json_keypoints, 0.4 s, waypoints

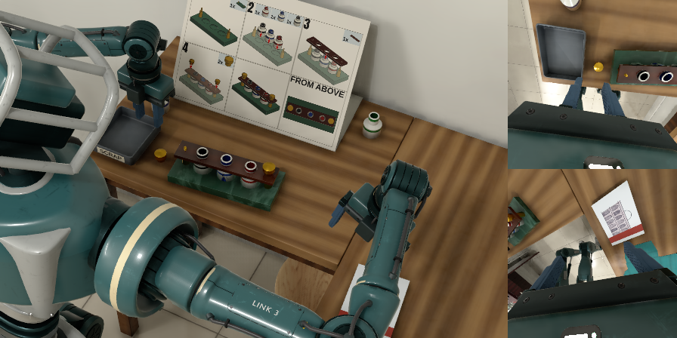R 366 -432 185, 0 26 -97, -15 -95 -25, 110. L 457 107 132, 0 0 -100, 0 -100 0, 37. Base. Camera -505 -719 1412, 56 33 -76, 53 -85 2
{"right": {"points": [366.3, -462.8, 300.5, 376.1, -369.8, 201.1, 356.3, -494.0, 168.1]}, "left": {"points": [457.8, 106.1, 252.2, 457.3, 78.3, 132.1, 457.2, 134.9, 132.4]}, "base": [0.0, 0.0, 0.000]}

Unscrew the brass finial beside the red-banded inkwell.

{"right": {"points": [435.7, -359.7, 258.1, 429.7, -251.8, 174.8, 419.7, -370.6, 123.0]}, "left": {"points": [457.8, 106.2, 251.9, 457.4, 78.4, 131.7, 457.3, 135.0, 132.0]}, "base": [-0.1, 0.1, 0.000]}
